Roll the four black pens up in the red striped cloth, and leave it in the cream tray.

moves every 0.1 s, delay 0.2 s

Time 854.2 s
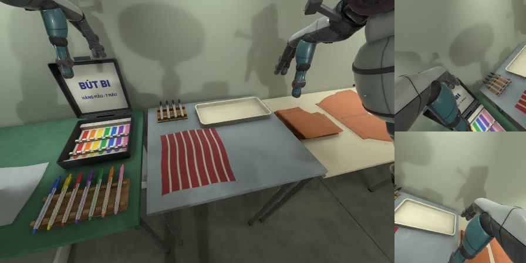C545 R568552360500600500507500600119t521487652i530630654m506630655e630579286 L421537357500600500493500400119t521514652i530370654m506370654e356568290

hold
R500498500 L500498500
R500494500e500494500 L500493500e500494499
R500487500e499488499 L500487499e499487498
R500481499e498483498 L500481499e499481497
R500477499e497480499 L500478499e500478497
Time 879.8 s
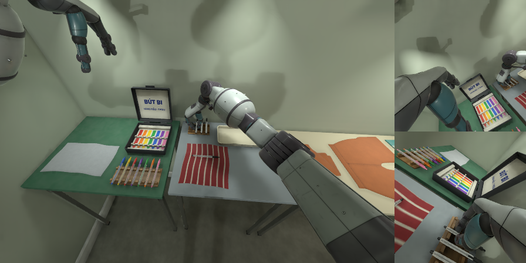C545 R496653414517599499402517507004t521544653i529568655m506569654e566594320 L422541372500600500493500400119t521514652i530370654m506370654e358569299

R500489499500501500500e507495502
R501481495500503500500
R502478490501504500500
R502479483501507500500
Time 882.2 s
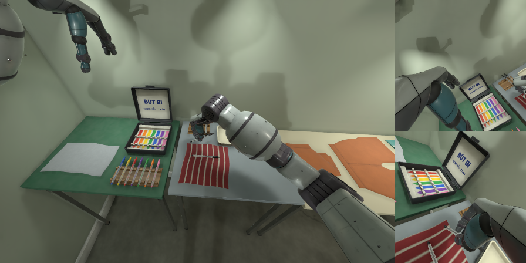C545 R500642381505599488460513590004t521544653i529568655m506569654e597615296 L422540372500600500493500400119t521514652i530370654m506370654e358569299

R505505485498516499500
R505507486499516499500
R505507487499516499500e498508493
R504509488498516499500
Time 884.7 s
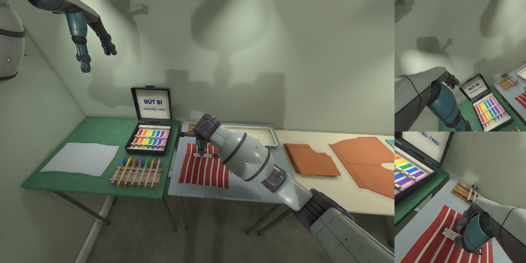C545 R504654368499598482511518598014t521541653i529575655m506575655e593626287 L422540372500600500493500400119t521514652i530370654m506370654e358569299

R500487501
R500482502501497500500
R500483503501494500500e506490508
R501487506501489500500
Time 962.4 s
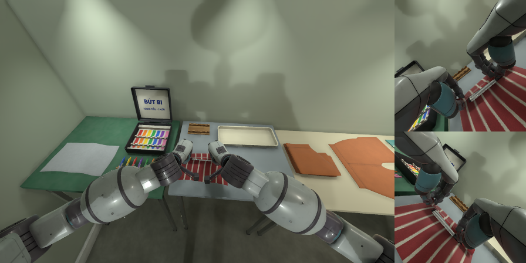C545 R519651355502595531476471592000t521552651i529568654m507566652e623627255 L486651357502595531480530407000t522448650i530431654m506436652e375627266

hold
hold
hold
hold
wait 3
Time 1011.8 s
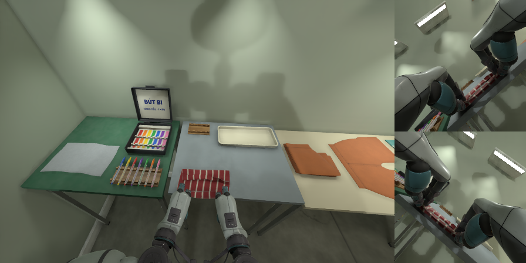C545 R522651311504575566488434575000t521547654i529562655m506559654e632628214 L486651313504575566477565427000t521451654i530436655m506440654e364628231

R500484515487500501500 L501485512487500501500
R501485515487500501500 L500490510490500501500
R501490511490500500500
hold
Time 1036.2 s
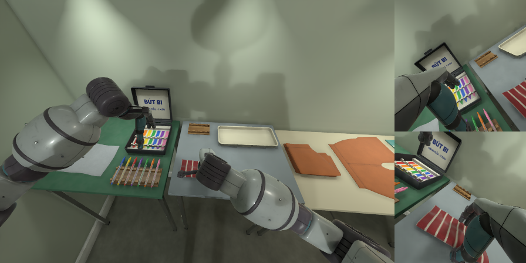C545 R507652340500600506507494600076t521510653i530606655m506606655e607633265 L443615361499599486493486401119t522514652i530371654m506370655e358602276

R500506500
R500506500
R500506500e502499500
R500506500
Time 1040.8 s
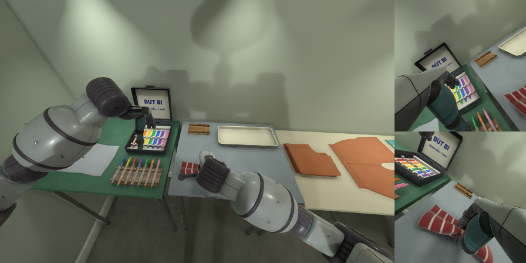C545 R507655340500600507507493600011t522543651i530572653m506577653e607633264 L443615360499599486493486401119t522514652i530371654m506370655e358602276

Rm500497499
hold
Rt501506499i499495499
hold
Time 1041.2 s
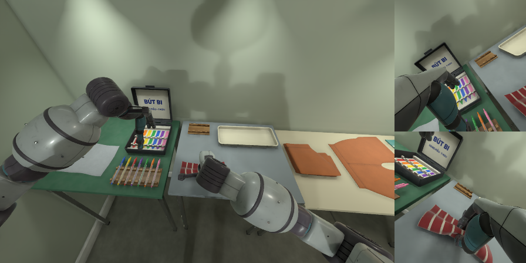C545 R507655340500600507507493600010t522543651i530572653m506576654e607633264 L443615360499599486493486401119t522514652i530371654m506370655e358602276

Rt500503500i500498500m500499500
Rt500501500
hold
Rm500498500
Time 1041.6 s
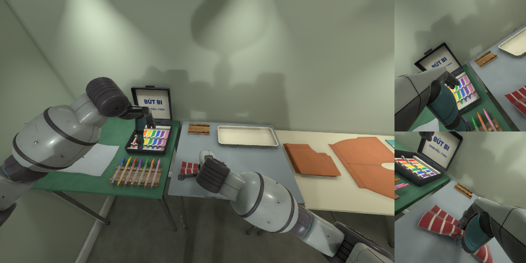C545 R507655340500600507507493600010t522543652i530572654m506575653e607633264 L443615360499599486493486401119t522514652i530371654m506370655e358602277

hold
hold
Rt500503500
hold
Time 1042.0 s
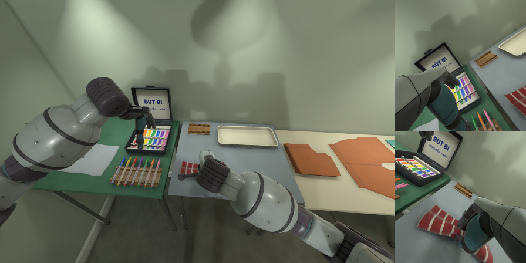C545 R507655340500600507507493600011t521542652i530571654m506575654e607633264 L443615360499599486493486401119t522514652i530371654m506370655e358602276

hold
Rt501504499i500497500m500498500
Rt501505499
hold
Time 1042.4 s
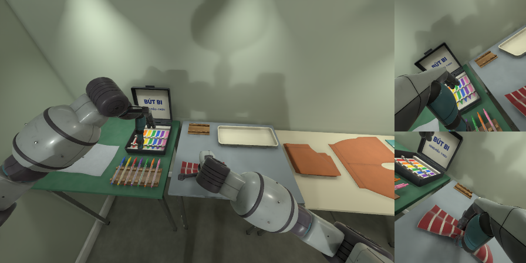C545 R507655340500600507507493600011t521541653i530571654m506575654e607633264 L443615360499599486493486401119t522514652i530371654m506370655e358602277

Ri500497499m500498500
hold
Rm500497499
hold
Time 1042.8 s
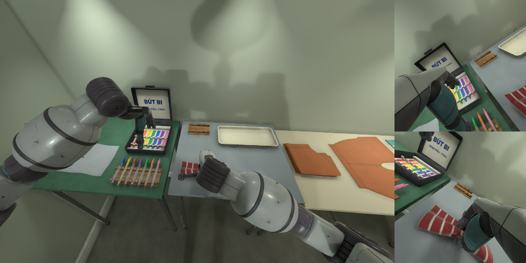C545 R507655340500600507507493600010t522542653i530571654m506574654e607633264 L443615361499599486493486401119t522514652i530371654m506370655e358602277

Ri500497499
hold
hold
hold
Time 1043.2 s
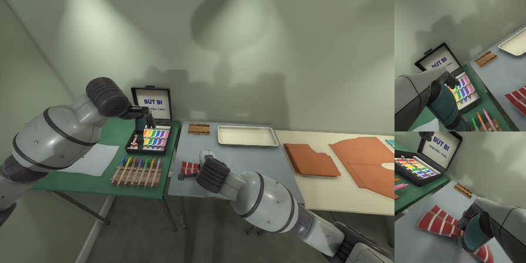C545 R507655340500600507507493600010t522542653i530571654m506574654e607633264 L443615360499599486493486401119t522514652i530371654m506370655e358602277

hold
hold
hold
hold
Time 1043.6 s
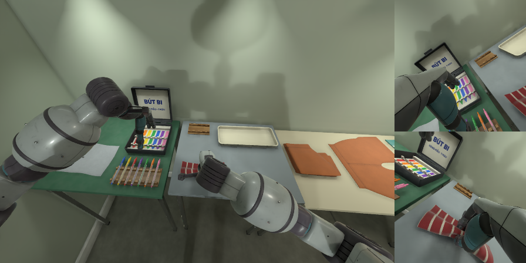C545 R507655340500600507507493600010t522542653i530571654m506574654e607633264 L443615360499599486493486401119t522514652i530371654m506370655e358602277

hold
hold
hold
hold
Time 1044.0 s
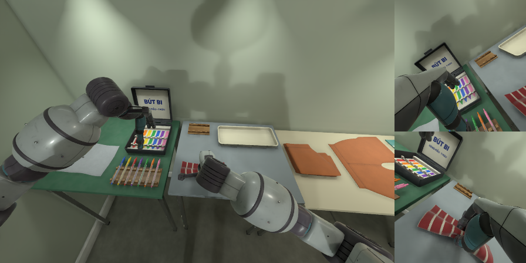C545 R507655340500600507507493600010t522542653i530571654m506574654e607633264 L443615360499599486493486401119t522514652i530371654m506370655e358602277

hold
hold
hold
hold
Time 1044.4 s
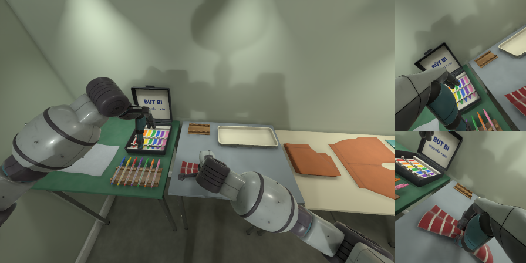C545 R507655340500600507507493600010t522542653i530571654m506573654e607633264 L443615360499599486493486401119t522514652i530371654m506370655e358602277

hold
hold
hold
hold
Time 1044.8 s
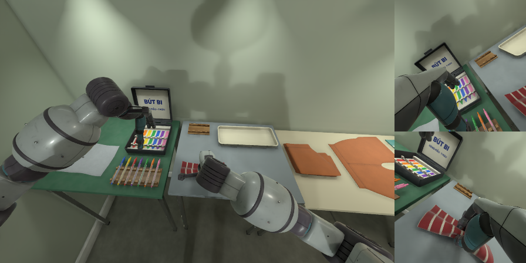C545 R507655340500600507507493600010t522542653i530571654m506573654e607633264 L443615360499599486493486401119t522514652i530371654m506370655e358602277

hold
Rt500505499
hold
hold
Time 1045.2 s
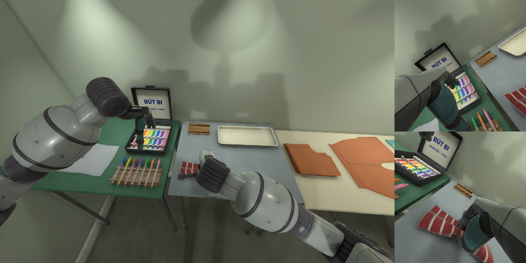C545 R507655340500600507507493600010t522542653i530571654m506573654e607633264 L443615360499599486493486401119t522514652i530371654m506370655e358602277

hold
hold
hold
hold
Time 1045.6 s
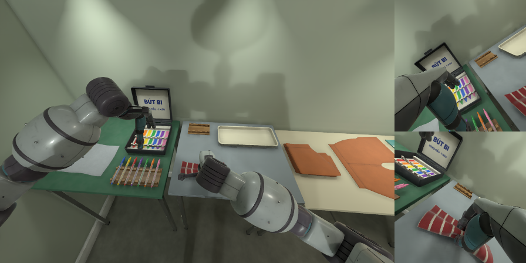C545 R507655340500600507507493600010t521542653i530571654m506573654e607633264 L443615360499599486493486401119t522514652i530371654m506370655e358602277

hold
hold
hold
hold
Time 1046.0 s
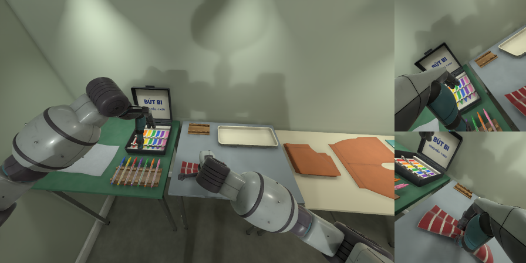C545 R507655340500600507507493600010t521542653i530571654m506573654e607633264 L443615360499599486493486401119t522514652i530371654m506370655e358602277

hold
hold
hold
hold
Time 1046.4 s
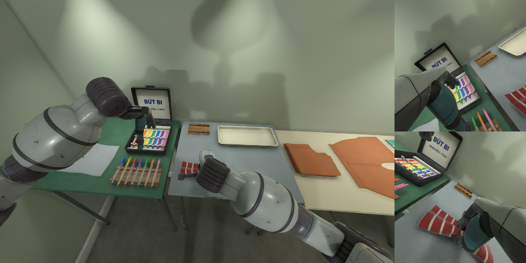C545 R507655340500600507507493600010t521542653i530571654m506573654e607633264 L443615360499599486493486401119t522514652i530371654m506370655e358602277

hold
hold
hold
hold
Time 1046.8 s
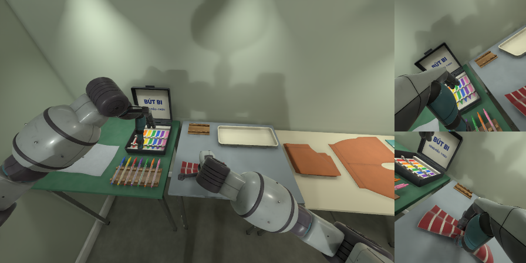C545 R507655340500600507507493600010t521542653i530571654m506573654e607633264 L443615360499599486493486401119t522514652i530371654m506370655e358602277

hold
hold
hold
hold
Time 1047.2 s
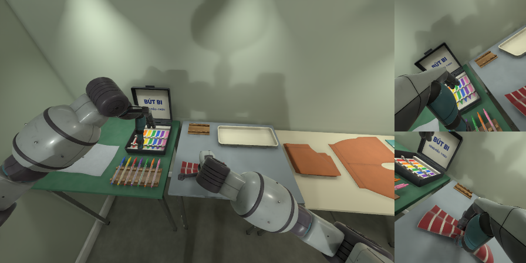C545 R507655340500600507507493600010t521542653i530571654m506573654e607633264 L443615360499599486493486401119t522514652i530371654m506370655e358602277

hold
hold
hold
hold
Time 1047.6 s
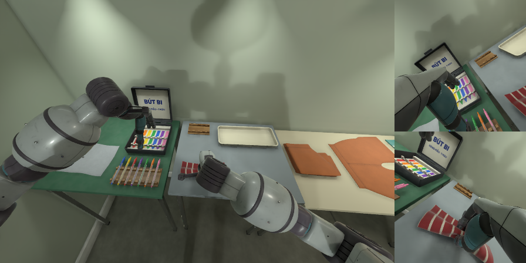C545 R507655340500600507507493600010t521542653i530571654m506573654e607633264 L443615360499599486493486401119t522514652i530371654m506370655e358602277

hold
hold
hold
hold
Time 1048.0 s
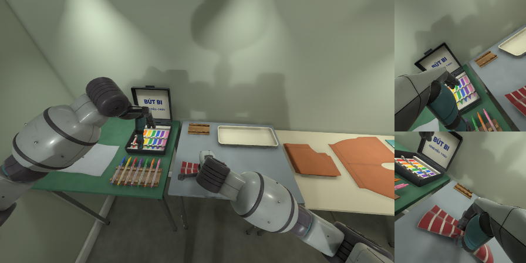C545 R507655340500600507507493600010t521542653i530571654m506573654e607633264 L443615360499599486493486401119t522514652i530371654m506370655e358602277

hold
hold
hold
hold
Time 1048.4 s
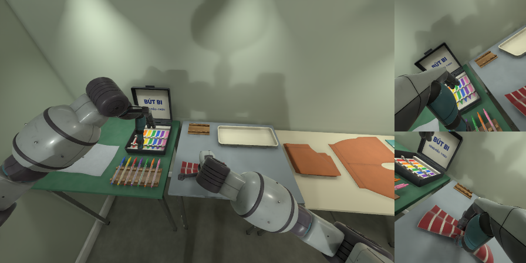C545 R507655340500600507507493600010t521542653i530571654m506573654e607633264 L443615360499599486493486401119t522514652i530371654m506370655e358602277

R500502500
R500500500
R500498500i500496499
R500495500t501506498
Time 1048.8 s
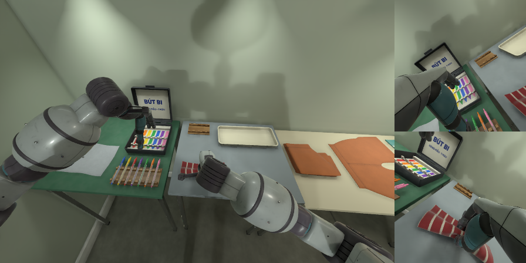C545 R507655340500600507507493600010t521542653i530571654m506573654e607633265 L443615360499599486493486401119t522514652i530371654m506370655e358602277

R500493500t501507498i499495499m500497500
R500491500t501508498i499495499
R500491500t501508498i499494498m500497499
R500490500t501509498i500493498m500497499
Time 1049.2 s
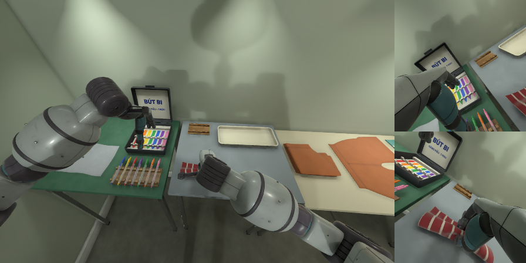C545 R507652339500600506507494600007t522543653i530570654m506572654e607633265 L443615360499599486493486401119t522514652i530371654m506370655e358602276

R500493500t501510497i500492497m500496498
Rt501511496i500492497
Rt501512496i500491497m500496498
Rt501513496
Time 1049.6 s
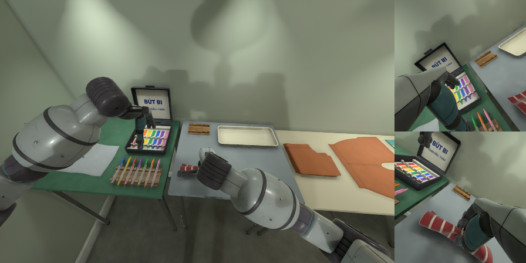C545 R507649339500600506507494600006t521544653i530570654m506572654e607632266 L443615360499599486493486401119t522514652i530371654m506370655e358602276

hold
hold
Rt500498501i499500500m500501500
Rt501503500i500496499m500499500
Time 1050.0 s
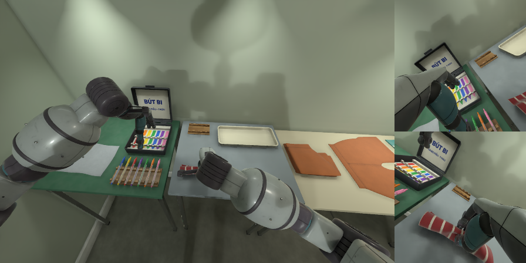C545 R507649339500600506507494600006t521544652i530570655m506571654e606632266 L443615360499599486493486401119t522514652i530371654m506370655e358602276

Rt501509498i500493498m500497499
Rt502514496i500490497m500495499
Rt501514496m500495498
hold
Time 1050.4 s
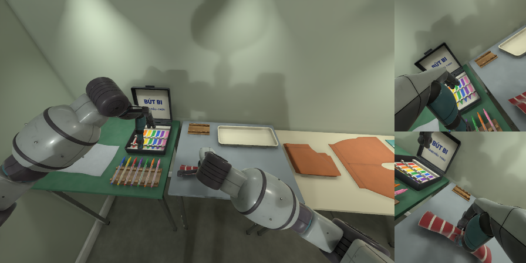C545 R507649339500600506507494600007t521543653i530569655m506572654e607632266 L443615360499599486493486401119t522514652i530371654m506370655e358602276

Rm500495498
Rt502514496
Rt501503499i500497499m500499500
Rt501509498i500493498m500497499
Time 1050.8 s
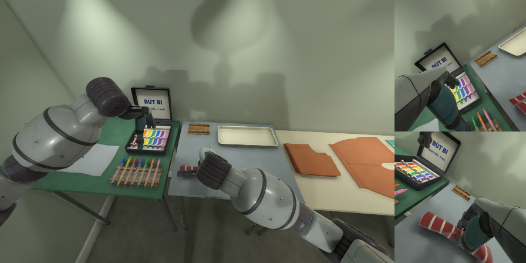C545 R507649339500600506507494600006t521543653i530569655m506571654e607632266 L443615360499599486493486401119t522514652i530371654m506370655e358602276

Rt501514496i499490496m501496498
Rm501495498
Rt502515495i499489496
hold
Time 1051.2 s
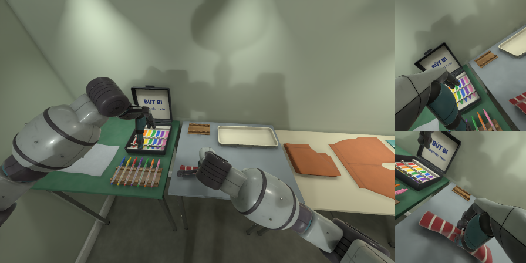C545 R507649339500600506507494600006t521543653i530569655m506571654e607632266 L443615360499599486493486401119t522514652i530371654m506370655e358602276

hold
Rt502514496
hold
hold
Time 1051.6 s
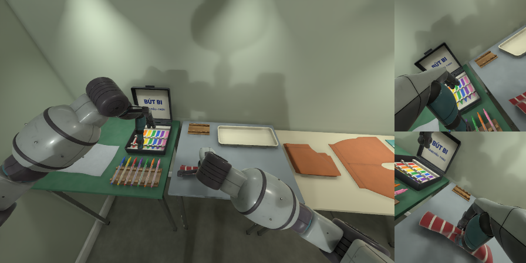C545 R507649339500600506507494600006t521544653i529569655m506571655e607632266 L443615360499599486493486401119t522514652i530371654m506370655e358602276

hold
hold
hold
hold
